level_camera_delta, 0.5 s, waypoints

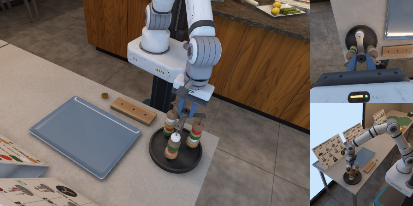R 151 491 473, 0 100 0, -88 0 47, 27. Base. Camera 708, 7 70 71, 99 -10 0

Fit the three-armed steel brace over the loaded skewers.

R500502500500500500494 B500500500
